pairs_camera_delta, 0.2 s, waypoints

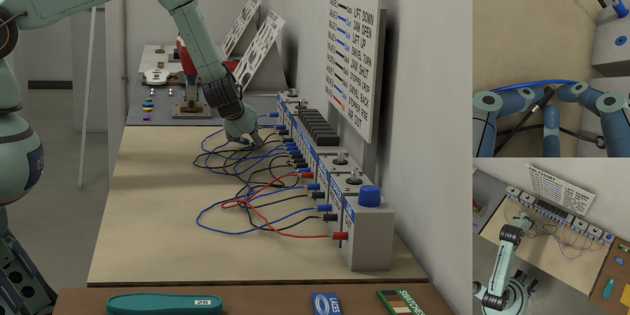R 43 -51 2130, 32 45 84, 93 -32 -19, 17, tips 0 -18 146, 14 8 146, -14 8 146. Base. Camera 1344, 2 -96 -28

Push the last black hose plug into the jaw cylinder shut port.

position x=-4 y=-1 z=+2 rotation rx=+2.4 ry=+0.3 rz=-0.9 grip=+6 thumb thumb_x=+0 thumb_y=-1 thumb_z=+0 index index_x=+3 index_y=+2 index_z=+1 middle middle_x=-4 middle_y=+2 middle_z=+1 | base forward=+0 left=+0 turn_left=+0.0
